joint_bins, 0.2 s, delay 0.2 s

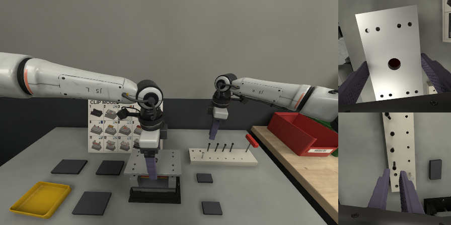R joints 102 30 -102 69 -78 88 -37, 574 -214 149, 0 0 -100, -96 27 0, 19. L joints 119 18 -113 100 -64 74 -20, 422 47 164, 0 0 -100, 100 -4 0, 100. Torso joints 395. Base. Camera 160 -1 528, 86 -1 -51, -1 -100 0

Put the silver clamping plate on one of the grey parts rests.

128 128 128 129 128 128 128 39 129 133 127 133 127 128 128 179 128 128 128 128
